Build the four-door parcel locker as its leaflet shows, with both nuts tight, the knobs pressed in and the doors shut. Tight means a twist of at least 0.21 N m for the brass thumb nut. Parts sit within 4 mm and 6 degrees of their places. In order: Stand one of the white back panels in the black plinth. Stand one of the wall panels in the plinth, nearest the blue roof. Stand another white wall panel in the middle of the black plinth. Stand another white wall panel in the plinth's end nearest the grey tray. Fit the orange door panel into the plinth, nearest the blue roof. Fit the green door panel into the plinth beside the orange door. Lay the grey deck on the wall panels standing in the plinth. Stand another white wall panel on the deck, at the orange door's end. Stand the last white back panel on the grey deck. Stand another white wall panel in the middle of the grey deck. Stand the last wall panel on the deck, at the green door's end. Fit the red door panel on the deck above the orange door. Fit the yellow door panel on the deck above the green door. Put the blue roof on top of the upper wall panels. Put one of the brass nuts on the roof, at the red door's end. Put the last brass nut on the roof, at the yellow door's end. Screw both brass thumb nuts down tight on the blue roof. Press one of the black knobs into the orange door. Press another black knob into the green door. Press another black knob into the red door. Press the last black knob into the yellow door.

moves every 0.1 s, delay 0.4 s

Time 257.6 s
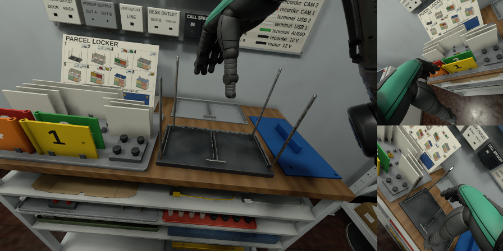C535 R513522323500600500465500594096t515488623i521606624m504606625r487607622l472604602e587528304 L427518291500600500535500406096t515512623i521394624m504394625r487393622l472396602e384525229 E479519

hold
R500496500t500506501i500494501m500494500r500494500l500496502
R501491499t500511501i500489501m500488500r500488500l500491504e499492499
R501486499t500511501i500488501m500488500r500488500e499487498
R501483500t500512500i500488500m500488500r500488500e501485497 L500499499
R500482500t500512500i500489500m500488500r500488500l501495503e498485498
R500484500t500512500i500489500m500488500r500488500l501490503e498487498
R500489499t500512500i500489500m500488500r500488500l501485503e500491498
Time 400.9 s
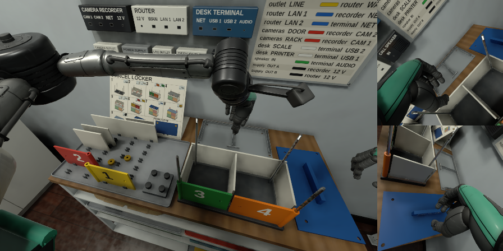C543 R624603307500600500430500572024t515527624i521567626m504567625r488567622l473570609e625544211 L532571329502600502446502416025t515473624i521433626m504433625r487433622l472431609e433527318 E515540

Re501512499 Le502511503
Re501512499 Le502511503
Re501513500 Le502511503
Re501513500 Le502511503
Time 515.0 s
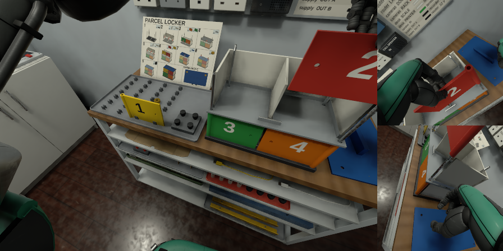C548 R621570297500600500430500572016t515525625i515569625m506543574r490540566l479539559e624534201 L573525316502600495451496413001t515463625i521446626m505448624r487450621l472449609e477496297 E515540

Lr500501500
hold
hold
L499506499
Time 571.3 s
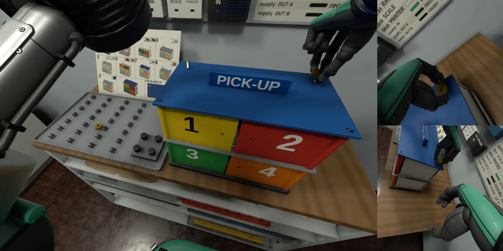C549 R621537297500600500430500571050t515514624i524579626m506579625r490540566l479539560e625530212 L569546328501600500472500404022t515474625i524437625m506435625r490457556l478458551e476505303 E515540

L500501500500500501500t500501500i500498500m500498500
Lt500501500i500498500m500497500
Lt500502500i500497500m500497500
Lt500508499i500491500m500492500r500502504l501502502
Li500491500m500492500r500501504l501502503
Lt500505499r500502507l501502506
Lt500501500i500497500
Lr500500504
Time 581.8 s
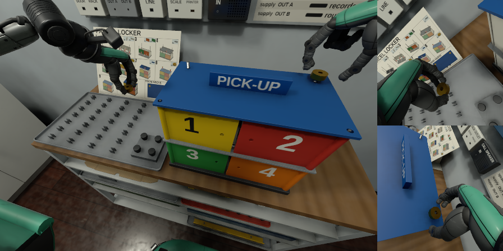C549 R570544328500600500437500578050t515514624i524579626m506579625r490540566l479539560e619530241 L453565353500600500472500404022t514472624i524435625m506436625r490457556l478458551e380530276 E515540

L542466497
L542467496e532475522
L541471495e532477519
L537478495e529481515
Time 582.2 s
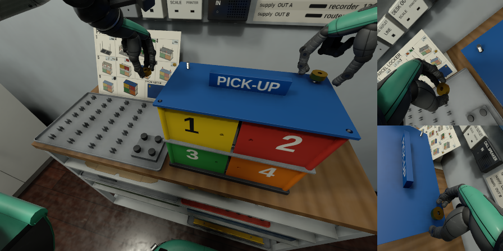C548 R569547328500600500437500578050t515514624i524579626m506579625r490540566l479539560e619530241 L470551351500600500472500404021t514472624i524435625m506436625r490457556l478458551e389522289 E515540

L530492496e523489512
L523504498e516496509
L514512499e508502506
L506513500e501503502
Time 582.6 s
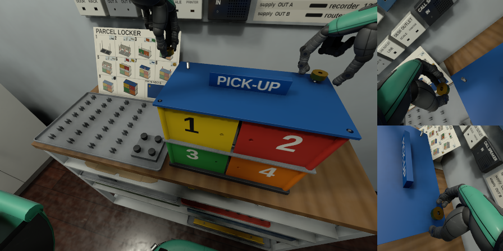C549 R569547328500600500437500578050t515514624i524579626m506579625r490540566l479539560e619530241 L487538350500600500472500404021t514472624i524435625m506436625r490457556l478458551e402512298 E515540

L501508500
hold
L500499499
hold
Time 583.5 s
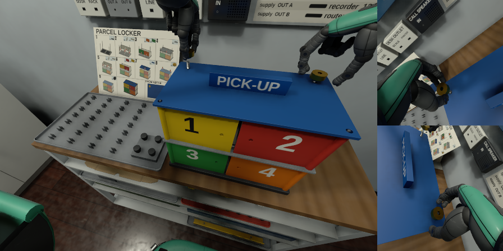C548 R569547328500600500437500578050t515514624i524579626m506579625r490540566l479539560e619530241 L498540348500600500472500404021t514472624i524435625m506436625r490457556l478458551e410510303 E515540

L500499500e501474485
Le503474485
Le505473484
Le506474483
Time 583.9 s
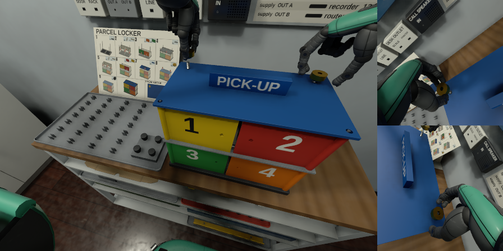C548 R569547328500600500437500578050t515514624i524579626m506579625r490540566l479539560e619530241 L498540348500600500472500404022t515472624i523435625m506436625r490457556l478458551e410504299 E515540

Le505482487
hold
hold
hold
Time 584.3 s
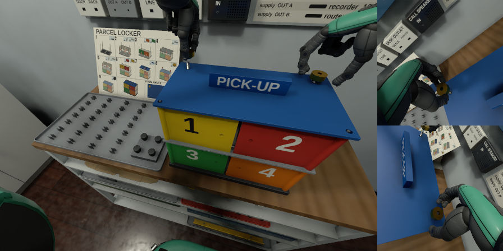C548 R569547328500600500437500578050t515514624i524579626m506579625r490540566l479539560e619530241 L498540349500600500472500404022t515472624i523435625m506436625r490457556l478458551e411493293 E515540

L499500500
L499501500
L498503501e497506504
L498503501e496509506
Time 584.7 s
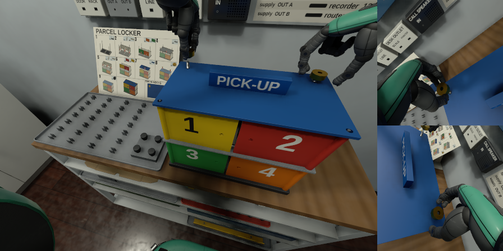C549 R569547328500600500437500578050t515514624i524579626m506579625r490540566l479539560e619530241 L498540348500600500472500404022t515472624i523435625m506436625r490457556l478458551e412488290 E515540

L499503501t500488497m500507497e496509505
L500503500e498507504
L500504500e498508505
L500504500e497508505
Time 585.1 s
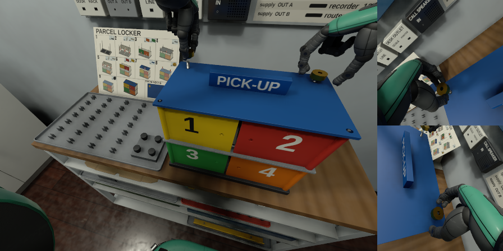C548 R569547328500600500437500578050t515514624i524579626m506579625r490540566l479539560e619530241 L497541349500600500472500404022t515472624i523435625m506436625r490457556l478458551e412489291 E515540

L500505500
L500505500
L500505500
L500505499
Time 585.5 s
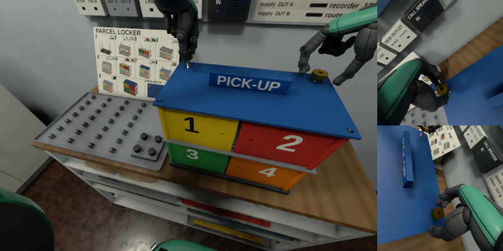C549 R569546328500600500437500578050t515514624i524579626m506579625r490540566l479539560e619530241 L497542349500600500472500404022t515472624i523435625m506436625r490457556l478458551e411493293 E515540

L500505500
L499505500
L499504500
hold
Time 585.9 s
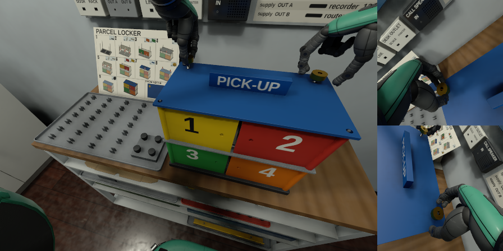C548 R569547328500600500437500578050t515514624i524579626m506579625r490540566l479539560e619530241 L497545349500600500472500404022t514472624i523435625m506436625r490457556l478458551e410495294 E515540

hold
hold
Re501494497
Re501486495
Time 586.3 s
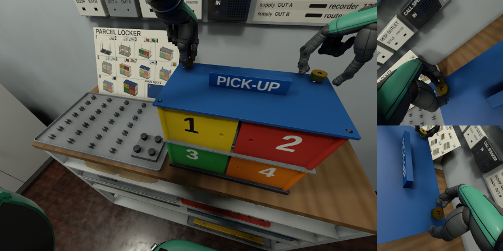C548 R569547328500600500437500578050t515514624i524579626m506579625r490540566l479539560e619530241 L497547349500600500472500404021t515472624i523435625m506437625r490457556l478458551e410495294 E515540

Re501481493
Re501479491
Re500480492 Le501499500
Re499480493 Le500500500
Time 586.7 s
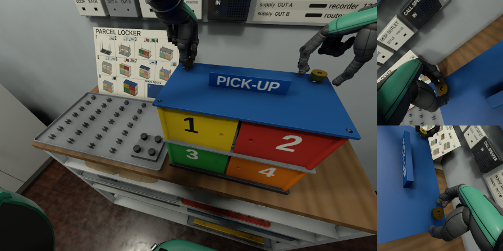C549 R569547328500600500437500578050t515514624i524579626m506579625r490540566l479539560e619529240 L497546349500600500472500404021t515472624i523435625m506437625r490457556l478458551e410495294 E515540

Re498480493
Re498482493
Re497483495
hold
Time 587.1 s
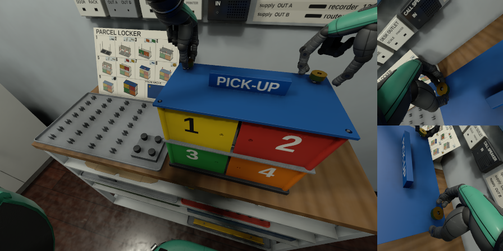C548 R569547328500600500437500578050t515514624i524579626m506579625r490540566l479539560e619522238 L497547349500600500472500404021t515472624i523435625m506437625r490457556l478458551e410495294 E515540

hold
hold
R498499501t500505500i500495500m500495500 Lt500484496i499508498m500508497
R496498502500500501500 L500500500500502500500t501474491i499513496m500513495r500500501l500500501
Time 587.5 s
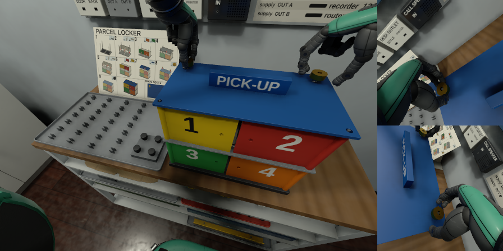C548 R569547328500600500437500578050t515514624i524579626m506579625r490540566l479539560e618514235 L497546349500600500472500404021t515472624i523435625m506437625r490457556l478458551e410495294 E515540

Rt500505500i500494500m500495500 L500500500500512500500t503467487i498516495m499516493
Rt500504500i500494500m500495500 L500500500500524499500
Rt500504500i500494500m500495500 L500500500500538499500r500499499l501500499
R500500500500502500500t500504500i500494500m500495500 L500500500500548500500e484524503
R500500500500511500500t500504500i500494500m500495500 L500501500500554500500m500516493
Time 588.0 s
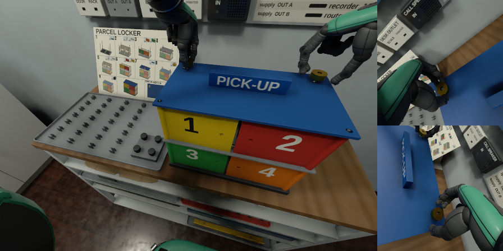C548 R568546329500600500437500578043t515517624i524576626m506576625r490540566l479539560e618513235 L497547349500600500471500404021t514472624i524436625m506437625r490457556l478458551e410495294 E515540

R500500499500522500500t500505500i500494500m500495500 L500500500500555500500
R500500499500535500500t500505500i500494500m500495500e498486491 L499501500500555499500
R499499500500545499500t500505500i500493500m500495500 L499501500500555499500
R499499500500549499500t500499500i500499500m500495500 L499501500500555500500e532511524
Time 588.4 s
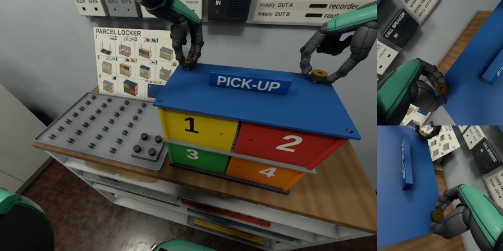C548 R568546329499600500438500579032t515522625i524569626m506570625r490540566l479539560e618513235 L497547349500600500430500428020t514471624i523436625m505437625r490457556l478458551e404503295 E515540

R499499501500550500500t501508498i499495498m500496498r500500499 L500501500500553500500
R500499500500551500500t502520494i498490496m499490495r500500497l500500498 L500500499499545500500
R499499500500551500500t504532488i497484494m499485492l500500497e475473524 L500500499499535500500e532502514
R499499500500551499500t504534486i497483493m499483492r500500497 L500500499500520501500
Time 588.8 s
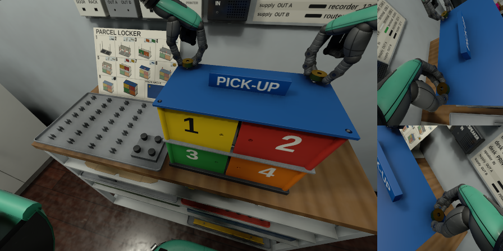C548 R568547329499600500478500597024t514525625i524563626m506565626r490540566l479539560e617508233 L497547349500600500400500497020t514471624i523436625m506437625r490457556l478458551e407512302 E515540

R499498499500550499500r500500497l501500497e466475530 L500500499500508501500
R499498499499550500500t504533487r500500497
R499498499499551500500t504532487r500500497l501501498
R499499499499551500500m499482492r500500497l500500498e464492532
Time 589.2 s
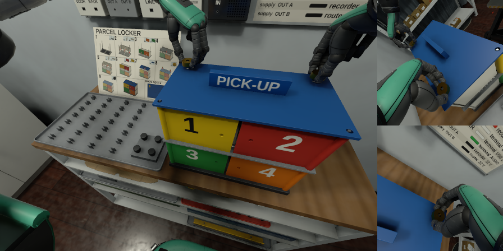C549 R568547329499600500546500589019t515528624i524561625m506564625r490540564l479539558e610499239 L497547349501600500417501556019t514471624i523435625m506437625r490457556l478458551e421515309 E515540

R498498499500549500500
R498498498500541500500r500501497l500500498e471497522
R498499498499531500500e475495514 Li498517494
R497498498499518501500
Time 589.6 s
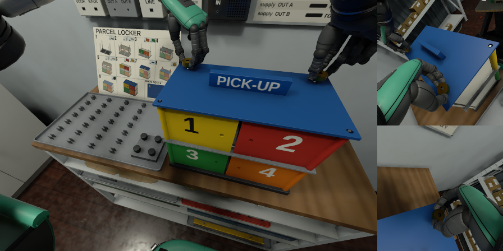C549 R568546329500600500593500537019t515528624i524561625m507564625r490540561l479539555e597492251 L498547349500600499422501562019t514471624i524435625m506438625r490457556l478458551e423514310 E515540

Rr499501499l500501499
hold
L499500499
R499499499500500500500m498481491r500502499l500501499
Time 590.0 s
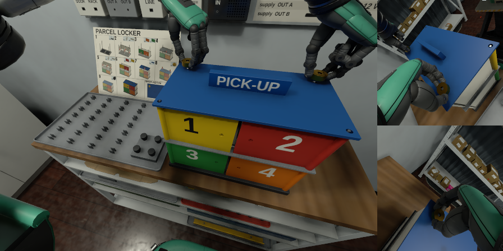C549 R568547328501600500598499480019t515529624i524561625m507564626r491540558l479540553e585490260 L497547349500600499422500562019t514471624i524436625m506438625r490457556l478458551e423514310 E515540

hold
hold
hold
R499499499500500500500
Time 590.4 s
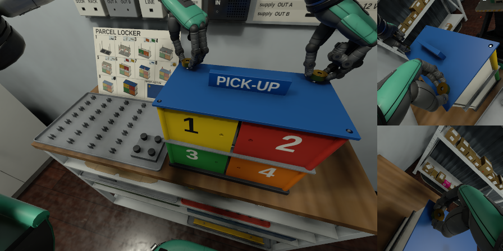C549 R568546328500600500596500473019t515529624i524561625m507565626r490541557l478541552e584489261 L497547349500600500422500562019t514471624i524436625m506438625r490457556l478458551e423514310 E515540

hold
hold
hold
Rt502530488i497484494m500483491 Lt505470488i497516494m499515493
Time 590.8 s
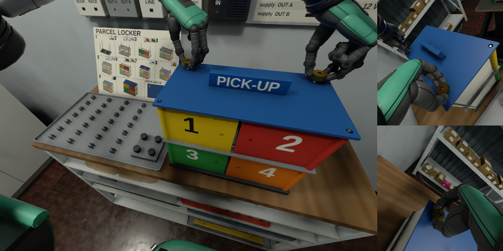C549 R569547329501600500596499473019t515529624i524561625m505564625r490543556l478541551e584490261 L497547349500600500422500562019t514471624i524436625m506438625r490457556l478458551e423514310 E515540

Rt501515496i499492498m500491497 Lt502485496i498508498m500507497
Rt500499500i501500500m500500501 Lt500501500i501500500m501500500
Ri500501500m500501500 Li500499500m500499500
Rt500499500i500501500m500501500 Lt500501500i500498500m500499500
Rt500499499i499502499m500502499 Lt500501500i500498500m500498500
Rt500497499i500503499m500503499 Lt500503500i500497500m500497500
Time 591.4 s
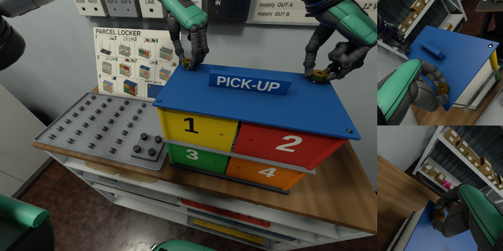C548 R569547329501600500596499473020t515528624i524562626m505564626r490543556l478541551e584490262 L497547349500600500422500562020t514472624i524436625m506437625r490457556l478458551e423514310 E515540

Rt500492500i500511499m500509499r500498503l501498502 Lt501508500i500491500m500490500r500500503l500501501
Rt500491501i500514500m501510500r500498506l501498505 Lt501509500i499491500m500487499r500502506l501502506
Ri500509500m501507500r500500505l501498505 Lt501506500i499494500m500491500r500501504l500501504
R501500500t500498500m501502500r500500503 Lm500497500r500502505l500501503
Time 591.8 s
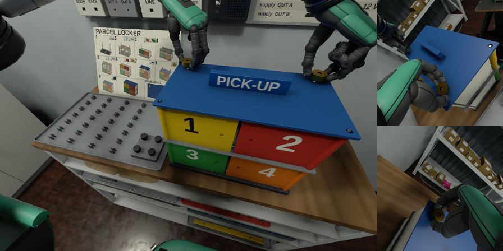C549 R569546329501600500596499473025t515526624i524564625m505567626r490543556l478541551e584490261 L497547349500600500422500562025t514474624i525433625m506434625r490457556l478458551e423514310 E515540

Rr500500502l500500502 Lr500502503l501502503
Rr500500502l500500502 Lm500501500r500502503
R499499499500492501500r500500502 L500500500500493500500r500500502
R498499499500480502500r500500502l500500502 L500500500500482500500r500500502l500500501
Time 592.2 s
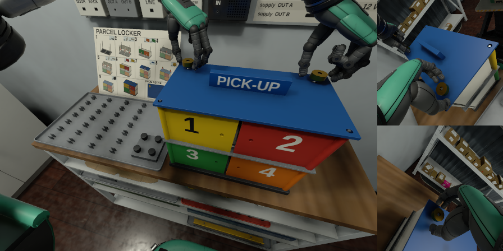C548 R568546329501600500596499473044t515517624i524577625m506577625r490541561l479539556e584489262 L497547349500600500422500562044t514482624i524424625m506423625r490458561l478460555e424514310 E515540

R497499499500466501500 L500499500501468500500
R498499499500455500500r500500502e526497474 L500499500501457500500l500499501e464493481
R499499499500448500500r500499501 L499498499500450500500
R501499499500446500500r500499501 L499499499500447499500l500499501
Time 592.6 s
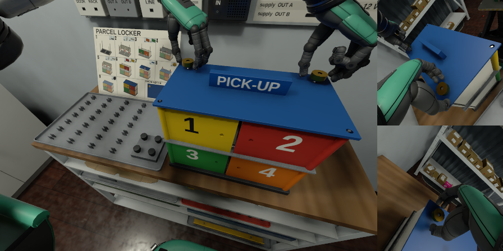C549 R568546328500600500598500480043t515518624i524577625m506576625r490541564l479539558e584489261 L497547349500600499418500557044t515483624i524424625m506423625r490460565l479462558e423514309 E515540

R501499499501445500500e540515465 L500499499500447499500e476484477
R501500500501445501500 L501499500501448500500
R501500500501445501500 L501498499501448500500
R501500500500446501500e530529472 L501500499501447500500e505473489
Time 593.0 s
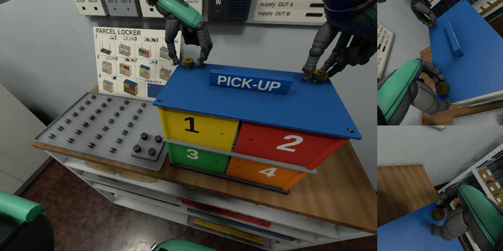C549 R568546329500600499590500543043t515518624i524577625m506576625r490541566l478539559e595489251 L497547349499600499400499499044t515483624i524424625m506424625r490460566l479461559e410512303 E515540

R501500500501446500500 L500500500500447500500
R500500500501445501500 L500500501500447500500e527467497
R501501500500445501500 L500500501501447501500e534474504
R501500500500446501500 L500499501501447501500
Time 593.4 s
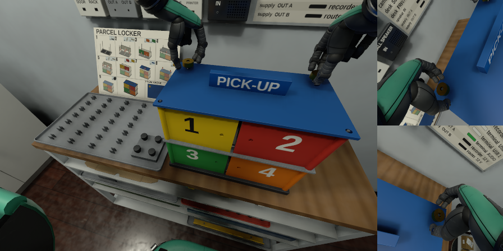C548 R568547329500600500535500594043t515518624i524577625m506576625r490540566l478539559e610498239 L497547349500600499426500432044t515483624i524424625m506424625r490460566l479461559e404505296 E515540

R501500501500446501500 L500500501500447501500
R500500501500445501500e495513525 L500499501500447501500
R499500501500445501500 L500500500500447502500
R499499501499445501500 L500499500500447502500
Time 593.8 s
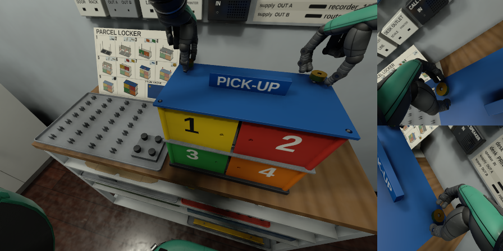C548 R568546329501600500460501592043t515518624i524577625m506576625r490540566l478539559e617508233 L498547349501600500491500400044t515483624i524424625m506424625r490460566l479461559e412494294 E515540

R499500500499451501500e479504539 L500500500499447501500e552496504
R499500500499460501500 L499500500499447501500
R500499500499474501500 L499499499499453501500
L500499499499462501500e529510506
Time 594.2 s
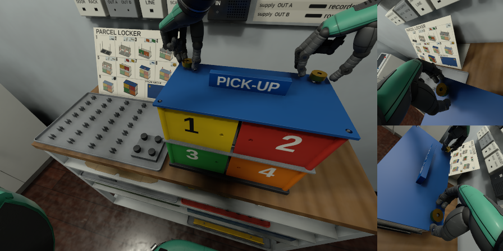C548 R568546329501600501408500539043t515518624i524577625m506576625r490540566l478539559e616514242 L498547349501600501560500420044t515483624i524424625m506424625r490460566l479461559e431487298 E515540

L500500499500476500500
L500499499
R499500499500500500500 L499500499500498500500
R499500499
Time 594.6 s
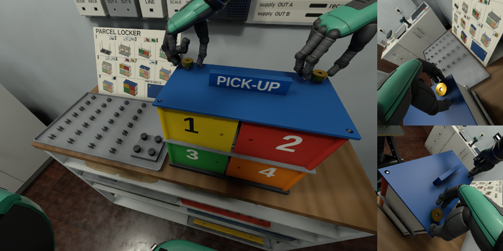C549 R568546329499600500400499491043t515518624i524577625m506576625r490540566l478539559e609515255 L497547349500600500597500477044t515483624i524424625m506424625r490460566l479461559e449488300 E515540

L500500500
Lt500499500
Rt500504500i500496500m500495500 Lt500495500i500505500m500505500
R501501499500500499500 L500499499500500501500
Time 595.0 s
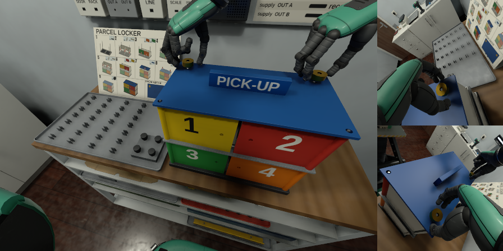C548 R568546329499600500400499490043t515518624i524577625m506576625r490540566l478539559e608515256 L497547349500600501600500492044t515483624i524424625m506424625r490460566l479461559e453490301 E515540

Rt500504500i500496500m500495500 L500499498t500495500m500505500
Rt500504500i500496500m500495500 Lt500496500i500505500m500505500
Rm500495500 Lt500496500m500505500
Rt500503500i500496500m500495500 Lt500496500i500505500m500505500
R500500499500507500500t500503500i500497500m500495500 L500499500499507500500t500496500i500505500m500505500
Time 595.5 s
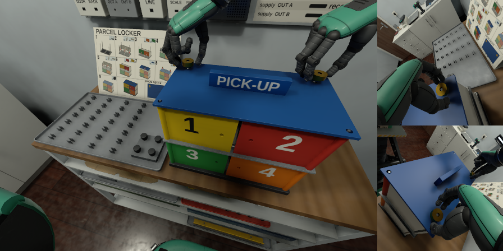C548 R568547328500600500400500490036t515521624i524573625m506572625r490540566l478539559e608515255 L497547349500600500600500492035t515479624i524429625m506428625r490460566l479461559e453490301 E515540

R500500499500519500500t500503500i500497500m500495500 L499499500499518500500t500496500i500505500m500505500
R500500499500533500500t500499500i500497500m500495500e517495471 L500499500500532500500t500499500i500501500m500501500
R500499499500545500500i500497501m500500499 L500499499500543499500t501486496i499505498m500506497r500500499l500500499
R500498499500553500500i500497500m500500499 L500499498500550499500t502474491i498510497m500511495r500500497l501500497e460490491
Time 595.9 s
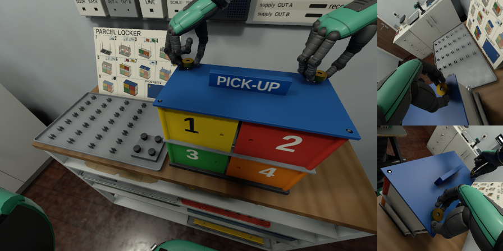C548 R568547328500600500400500491028t515524624i524569625m506566625r490540566l478539559e608515255 L497547349499600500600501492026t515474624i524433625m506433625r490460566l479461559e453490300 E515540

R500499499501555500500i500496500 L499499498500552500500t502467487i498515495m499515493
R500499499501555500500t500507499i499496499m500495499 L499499499500552500500r500500497l501499497
R500499499501555500500t501520495i498491497m499490496r500500498l500501498e503484477 L499499499500552500500t500468487i498516494m499516493r500500497l501499498e449509493
R500499500501555500500t503530490i497485495m499484494r500500497l501500497 L498499499500553499500l500500498
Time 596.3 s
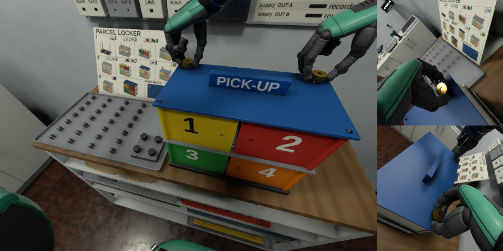C548 R568547328501600499408501540026t515524624i524566626m506565626r490540566l478539559e614514246 L497547349500600499584500446022t517472624i524436625m506435625r490460565l478461559e445487299 E515540

R500499500501555499500t503530488i497484494m499483492l501501497 L498499499500553499500r500500497l500500498e450521493
R500499500501555499500t503530488i498483494m499482492r500500497l501501498e484472508 L498499500500552499500
R501499500501556499500r500500497l500501498 L499499500500552499500r500499497l500499498
R501499500500556500500m500482492l500500498e472468524 L498499500500553499500
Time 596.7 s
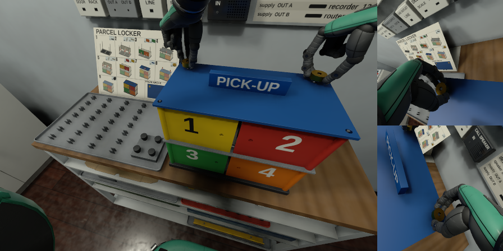C548 R568547328500600499462501592021t515528624i524563625m506565625r490540565l478539558e618510233 L498547349499600500526500404019t517470624i524437625m505436625r490460561l479460555e427487296 E515540

R500499500500555500500r500500497l500500498 L498500501500553499500
R500499499500555500500 L499499501499552500500t499469487m501517493r500499498l500499498
R500499499500555499500r500501497l500501498e460481534 L499499501499552500500
R500499499500555499500 L499499501499552499500e510519516
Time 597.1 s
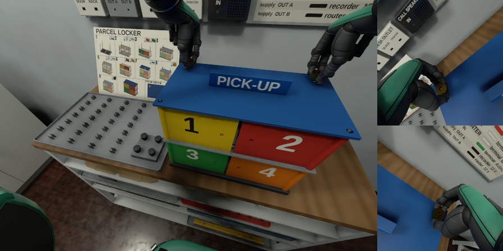C549 R568547328500600500537500593019t516529624i525562625m505564625r490540561l479540555e612499235 L498547349499600500454499411019t517470624i524437625m505436625r490460558l479460553e409497294 E515540

R500499499500554499500 L499499501499553498500r499498499
R500499499500548500500r499501499l500501499 L500499501499553499500
R500499499500539500500e475503523 L500499501499553499500e536509523
R500499499500525500500 L501499501499547499500
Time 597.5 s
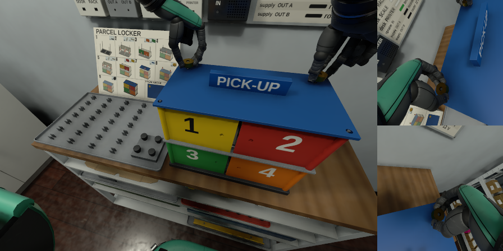C549 R569547328500600500591500540019t516528624i525562625m507564625r490541558l479541553e598490248 L497547349498600500406498465019t516471624i524437625m507435625r490459556l478459551e404508297 E515540

R499499499500511500500r500501499 L501499500499538500500
Rt502522492i497489496m499486494l500500499 L501499500499524500500
R499499499500500500500t502524492i496488496m499485494r500501499 L501499500499511500500
Rt502527490i496486495m499483493
